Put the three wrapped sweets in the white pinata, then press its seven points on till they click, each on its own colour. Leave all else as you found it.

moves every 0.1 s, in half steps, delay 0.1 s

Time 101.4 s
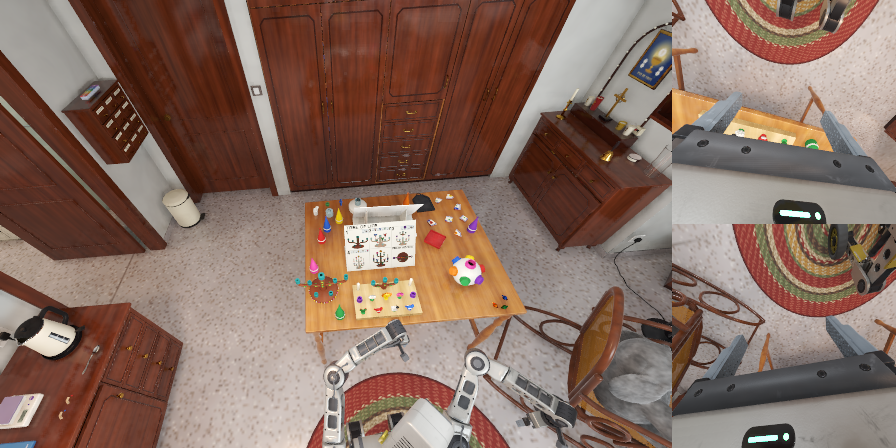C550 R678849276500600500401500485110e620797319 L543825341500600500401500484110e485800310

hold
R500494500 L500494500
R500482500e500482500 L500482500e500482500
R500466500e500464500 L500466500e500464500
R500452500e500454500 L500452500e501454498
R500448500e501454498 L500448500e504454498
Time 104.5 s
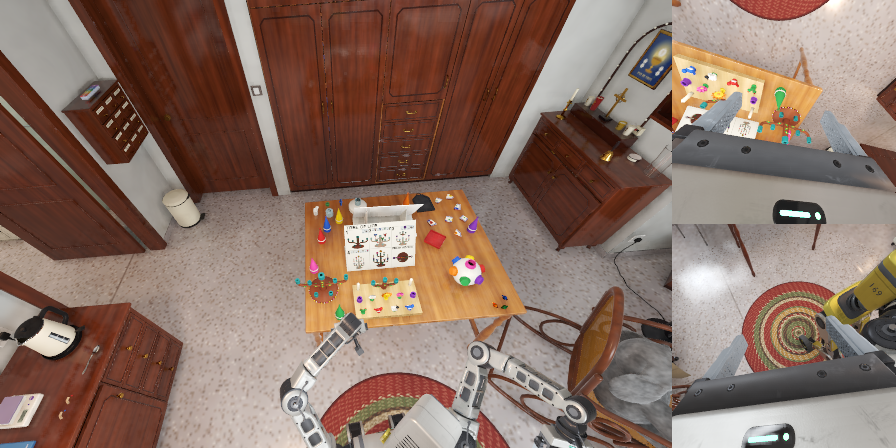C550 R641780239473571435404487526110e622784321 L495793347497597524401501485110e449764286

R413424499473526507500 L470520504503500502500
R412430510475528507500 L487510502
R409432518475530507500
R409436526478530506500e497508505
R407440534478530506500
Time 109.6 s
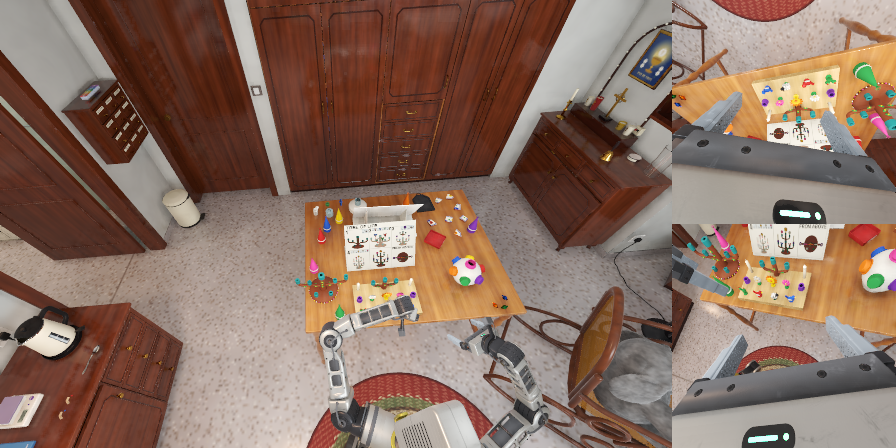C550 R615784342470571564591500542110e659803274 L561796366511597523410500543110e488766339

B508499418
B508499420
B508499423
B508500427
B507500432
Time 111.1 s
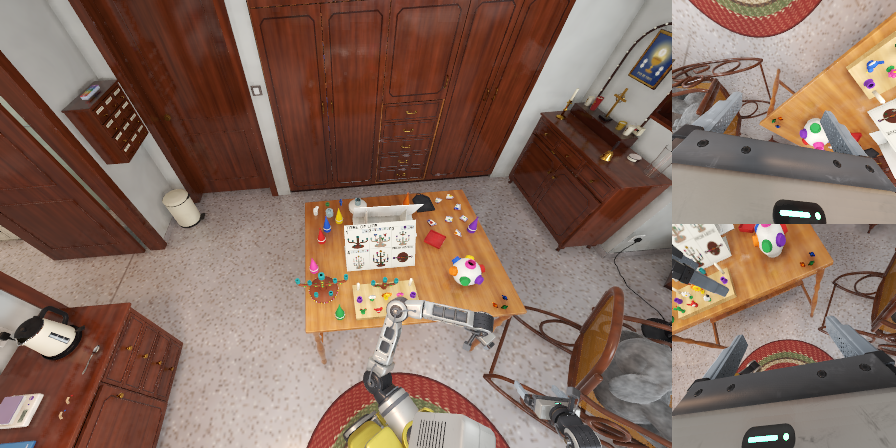C550 R658784296508571570599500489110e661803215 L624796344521597514445500583110e548766359

B524501525
R501502505 B535501535
R501502505 L500502504 B545502544
R502502504 B552502552
B558503558
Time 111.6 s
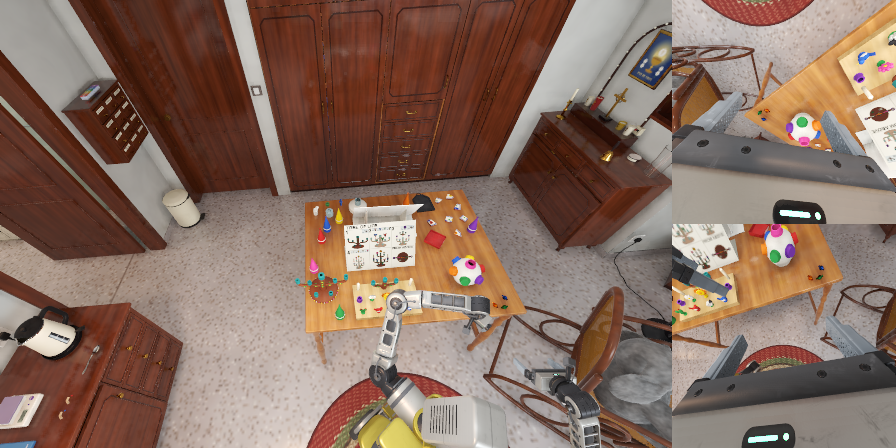C550 R665784320500571571600500501110e676803235 L626796363520597517435500576110e549766367

B563504563
B567504567
L499500502500498500500 B568504569
R499500502 B568504569
L498500499 B566505567
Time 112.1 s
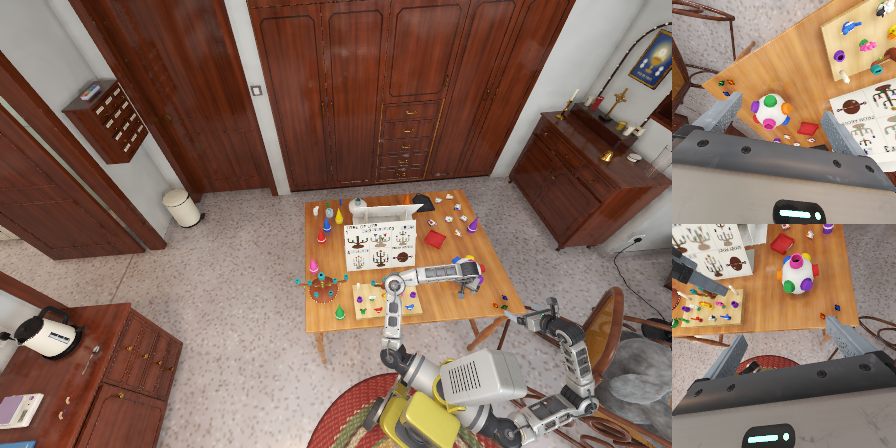C550 R673784375481571568596500527110e707803301 L624796406514597521417500555110e547766391

B563504563
B557503558
B550502551
B543502543
R499498497 B534501534
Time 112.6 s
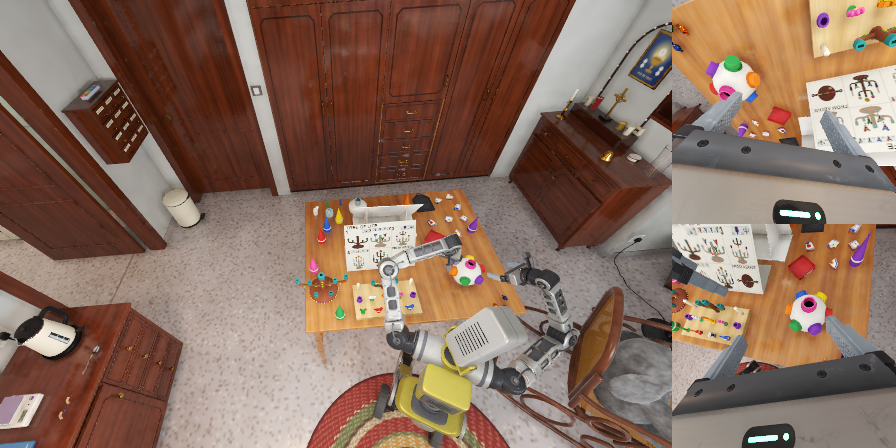C550 R669784414468571563589500545110e716803344 L614796436510597524408500539110e543766405

B524501524
L502498497 B513500513
R501498494 L502498497500502500500
hold
hold
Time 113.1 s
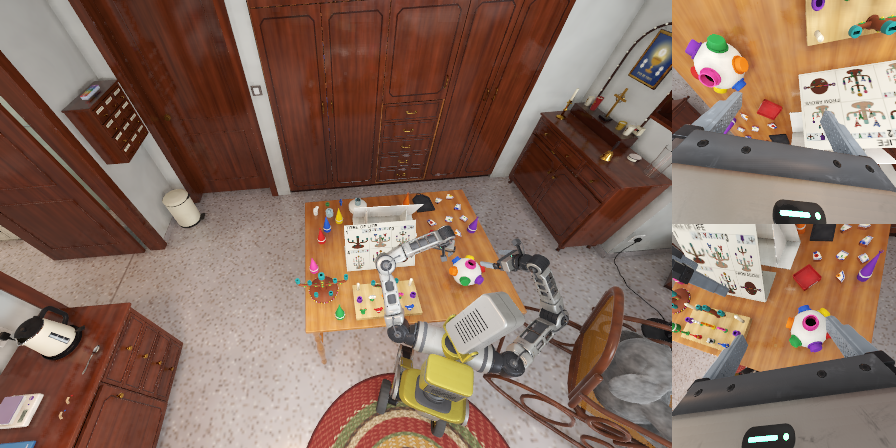C550 R666784426464571561586500550110e717803363 L611796444509597524406500534110e541766411

hold
hold
hold
R508524493495494497489
R518552485488488493472
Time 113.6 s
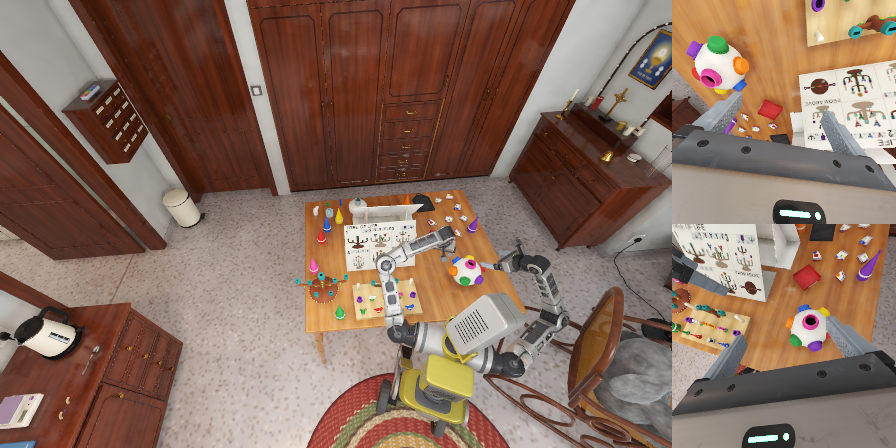C550 R667786425464572560586500552099e718804362 L610796444509597524406500534110e541766411

R528574479484484488500
R533584478483480486482e524534470
R540592474481478485500e525530464
R544596472479478484489e526522458
R546596471479478481500e523520460 Le500500500
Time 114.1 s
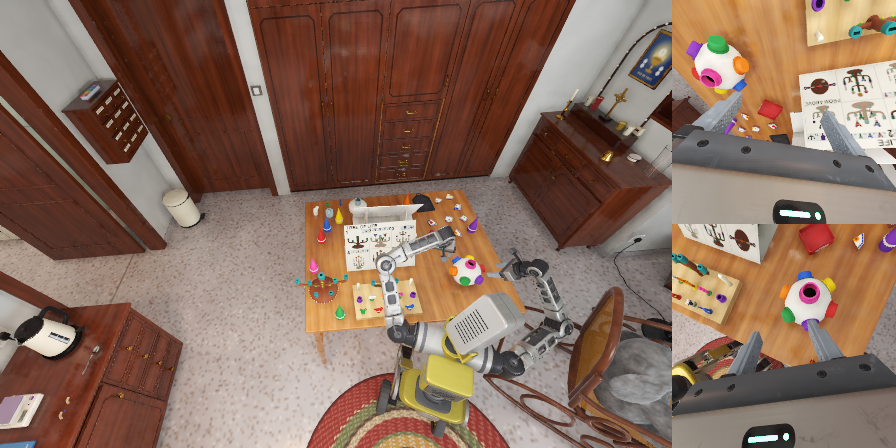C550 R676808419465585540575499566053e724812354 L611796444509597524406500534110e541765411

R550594473479476481497e517520466
R554594473480476479500e516522468
R556590474482478478500e515510465
R558590475482478478500e512510470
R563588478485476478500
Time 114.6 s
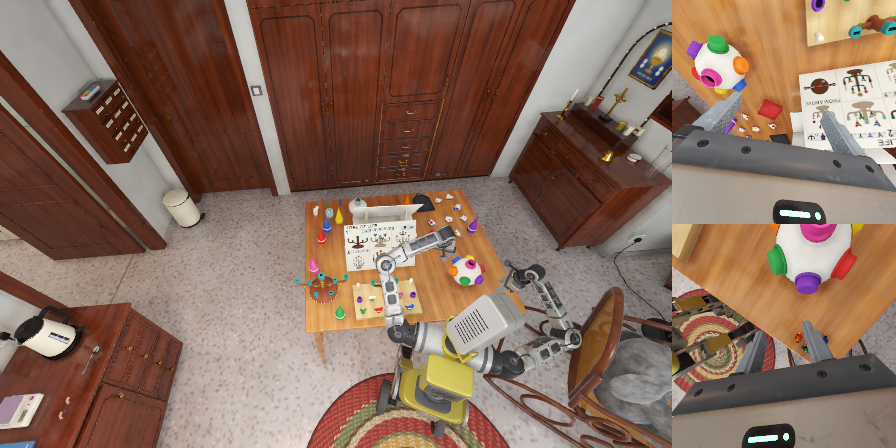C550 R690833412476595518559500581050e728816345 L611796444509597524406500534110e541766411

R565588482485476478500
R565586482486478476500
R562582485488480477500
R557578489490480478500
R546566492494484483500
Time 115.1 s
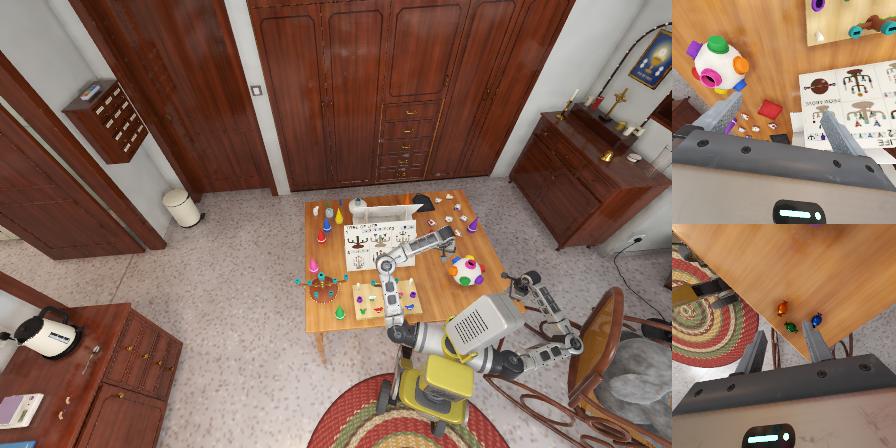C550 R706854408492600504543500590050e730821340 L611796444509597524406500534110e541766411

R531554494495490488500
R517538498497494494500
R507524499
hold
hold
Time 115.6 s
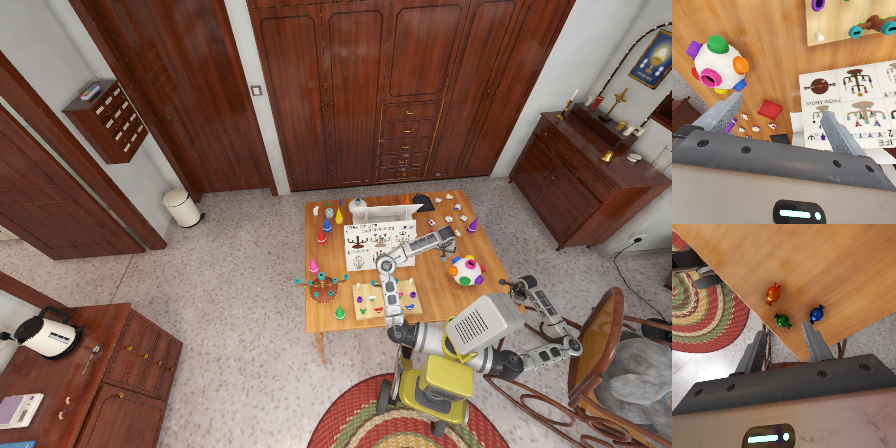C550 R712865407500600500536500593050e730824339 L611796444509597524406500534110e541766411

R500500500
hold
R500502500
R498512499
R498526499
R501538498
R501542498
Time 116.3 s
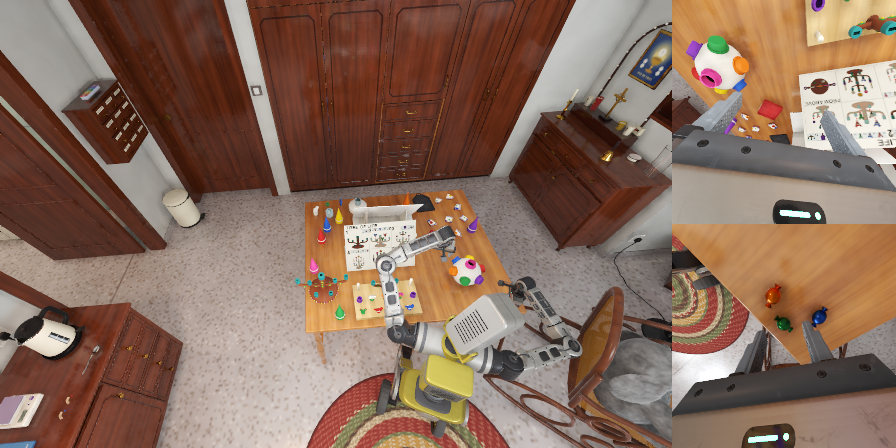C550 R712870407500600500536500593050e730826338 L611796444509597524406500534110e541766411

R499542497
R498536499
R500526500
R500516500
R500510500
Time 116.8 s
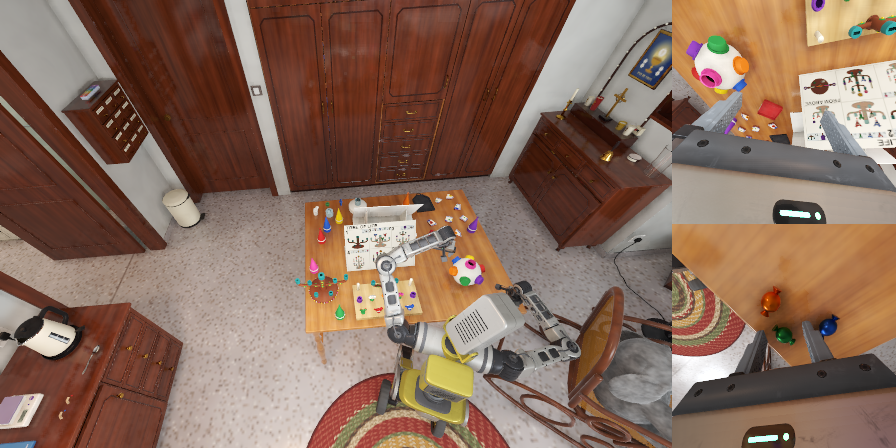C550 R712878406500600500536500593050e730828337 L611796444509597524406500534110e541766411

R500504500
hold
R500498500500500500467
hold
hold
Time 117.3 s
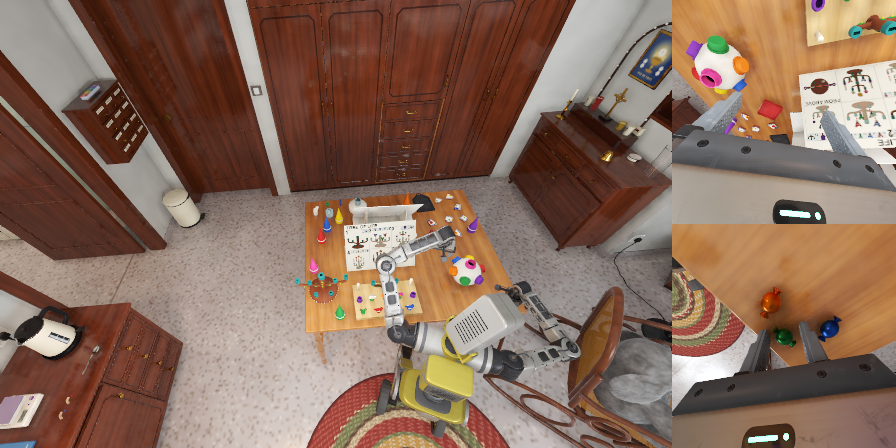C550 R712879406500600500536500593023e730829337 L611796444509597524406500534110e541766411

R500500500
hold
hold
R500480500 L499474497
R497460501 L498446496
R491440508502502501500 L499422495
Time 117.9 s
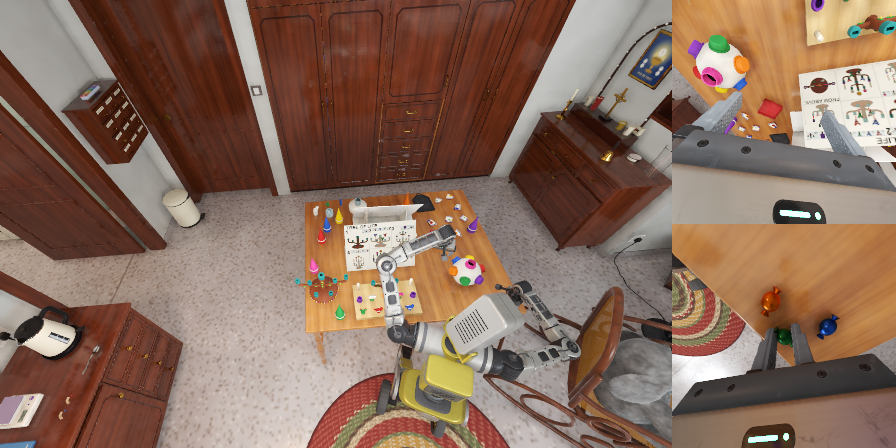C550 R712875406500600500536500593021e730828337 L610790444509597524406500534110e542765409

R483430518502504504500 L496412495e532468477
R471420527504506509500 L489416499499496497500e526470475
R460416537505508512500 L477428503499490493492
R451418550505512515500 L463452513499484490500
R444420558506512517500e479468557 L447476520499480486494
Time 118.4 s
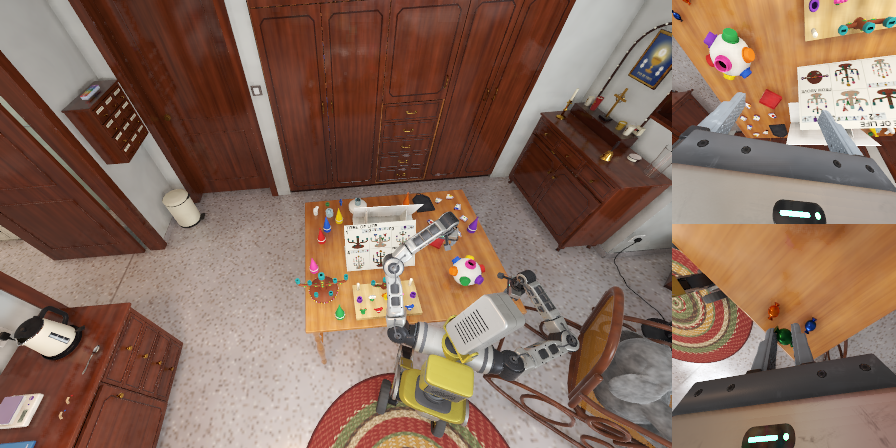C550 R703854415491600504542500591021e727822347 L606771444511596524404505528102e547759404

R439424562508514518500 L432502526496476482500
R436428565511514518500 L421520526496472479493
R434436571512514519500 L413534524494470478500
R434442575514516520500 L408540519494472478495
R432452579514516520500 L408544512494472478500e400550485
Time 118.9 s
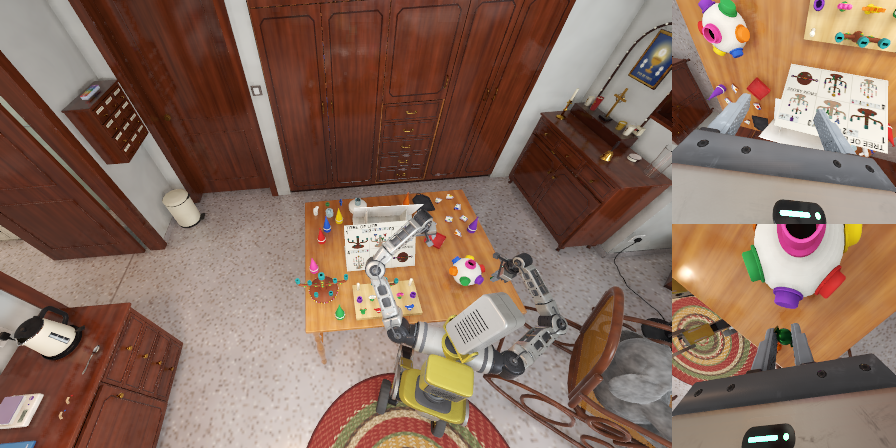C550 R688837431477596514552500585021e721816360 L587775450522594524403522505084e529765405

R433460581516516521500 L408546508491472479496e406554479
R437478579514516520500 L409548499490474478500e412562477
R445494572513514517500 L409550494489474480500e416568473
R458514557511512513500 L409550490487472479500e424570468
R473522540508508509500 L410548484486472480500
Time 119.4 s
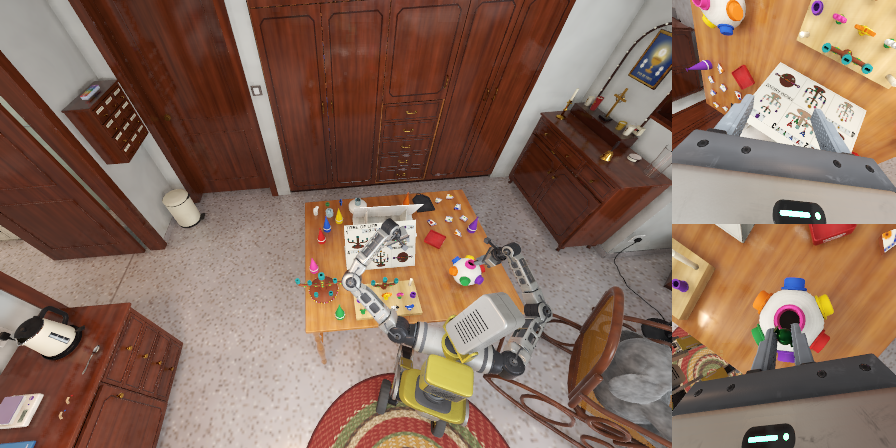C550 R671831452464588530564500577021e709814374 L560789451536590523412542475080e500785398

R486524520506504506500 L412548477485474482500
R496520507 L414548474483474481503
R502512501 L416546470483474481500
R500506500 L417544469482474483495
L419544465482474483500
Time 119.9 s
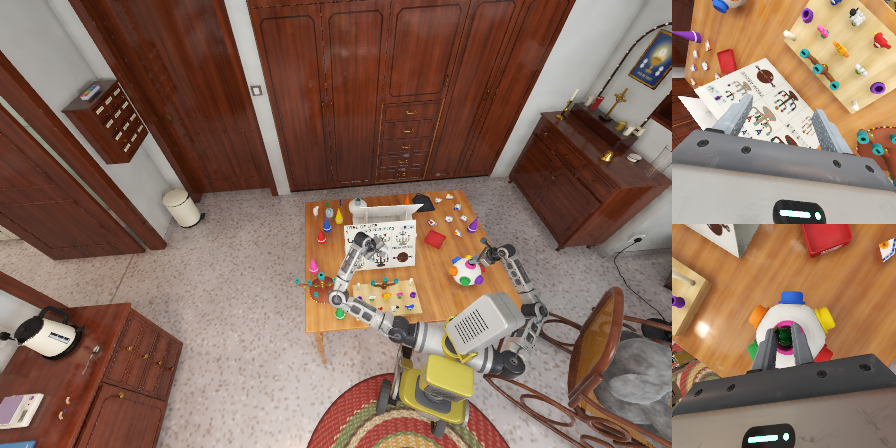C550 R669835455462586533566500575021e709817374 L539801444546586521428550451083e488802390

L422540463481476485500
L438532467482480487500
L453524473486484492500
L461520476488486493500e490524473
L459520475488486493500e489516464
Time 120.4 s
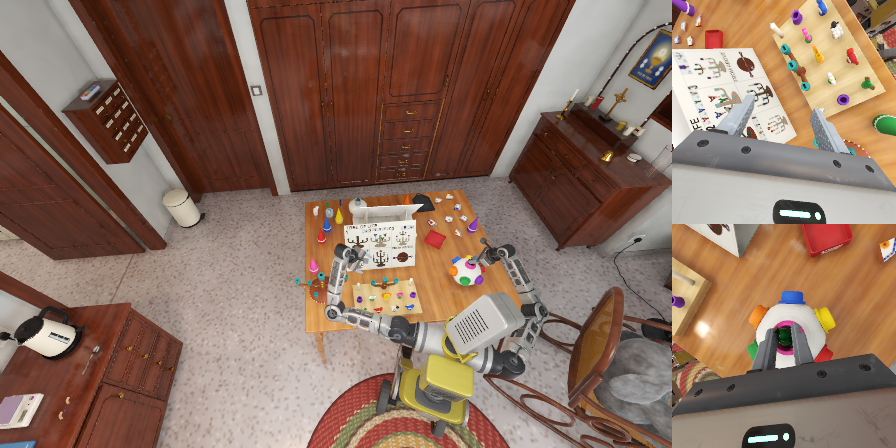C550 R669835455462586533566500575021e709817374 L522809436552583518446549432078e483818381

L454522472486484492500e487510451
L450524467484482491500e487508442
L444526461483478490500e487502433
L436526454479476488500e489494430
L434526451476474489500e493490427
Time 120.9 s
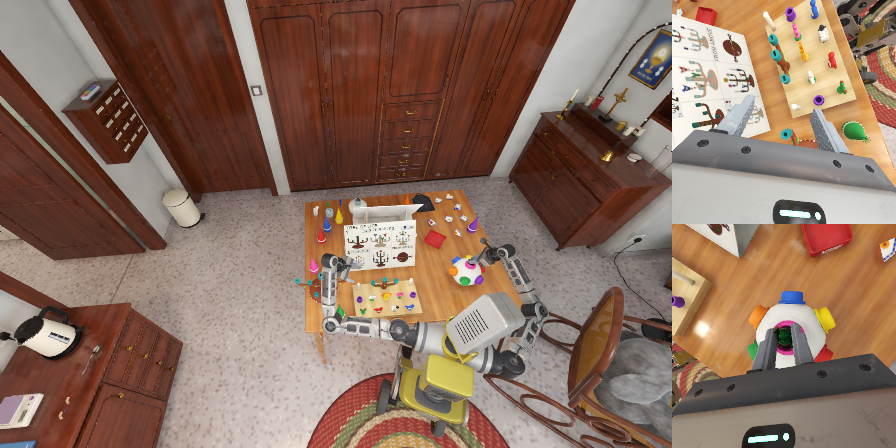C550 R669835455462586533566500575021e709817374 L508816427557581516463542417078e480821367

L433526448477474492500e497482425
L436526447477474492500e500476431
Re500500500 L437524446475474491500e504470436
L437522446474474492500e509462440
L437522446475474495500e510456446
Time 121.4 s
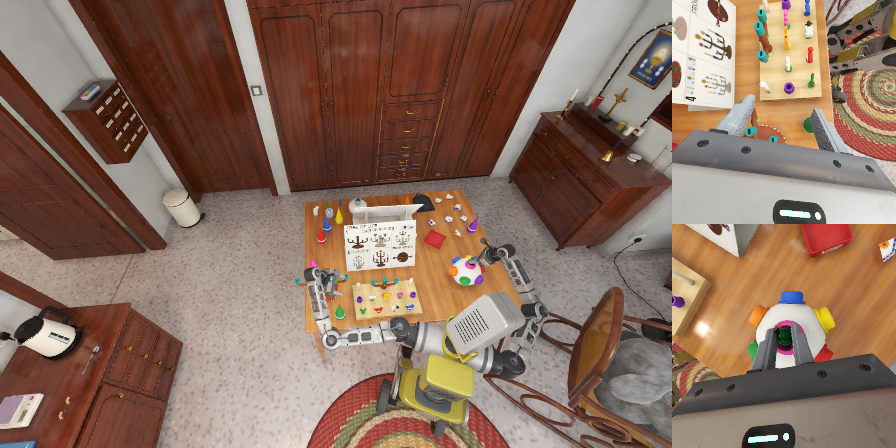C550 R669835455462587533566500575021e709817374 L489823411561578512491522403078e480813345

L438522447477474496500e512458454
L442526449477474496500e511464465
L454534455479478497500e511470472
L467550465484484500500e512466475
L484570479488488500500e513470477
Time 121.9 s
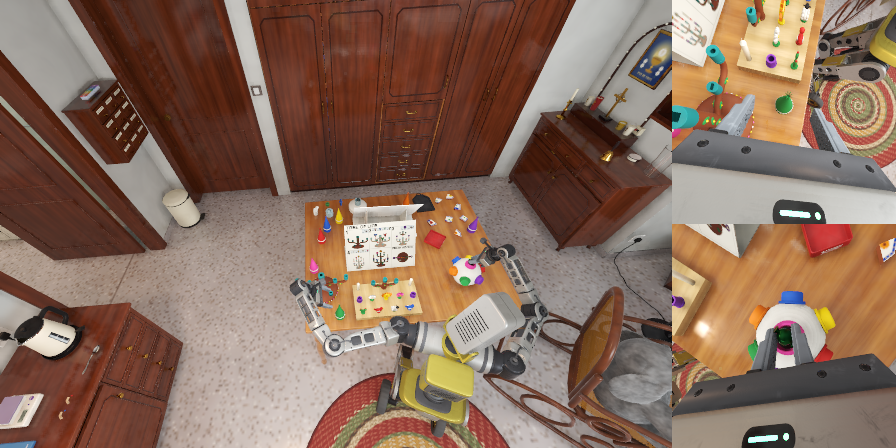C550 R669835455462587533566500575021e709817374 L476832399561579510512503401078e483803336

L500586491e508492482
L511594497498498499500
L515596502
L519586504
L519570504
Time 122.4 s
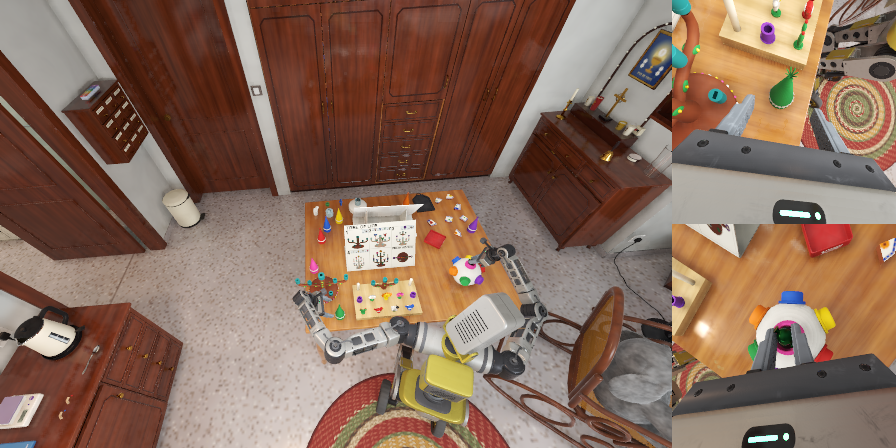C550 R669835455462587533566500575021e709818374 L477854398561578510515500401078e484805333

L513550501
L509532500
L506518501
hold
hold
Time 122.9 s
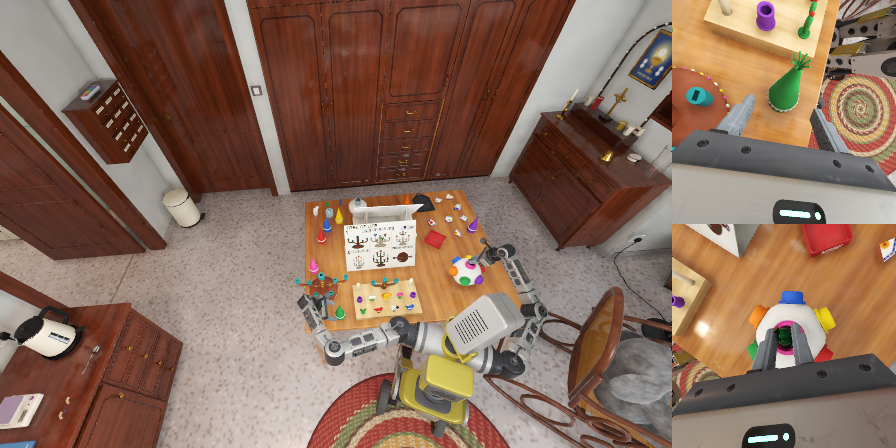C550 R669835455462587533566500575021e709818374 L481864398561579509515500401078e484808332

hold
R501502498 L506512501
R502504497 L514524503
R502506497 L523534504
R502504497 L525540505
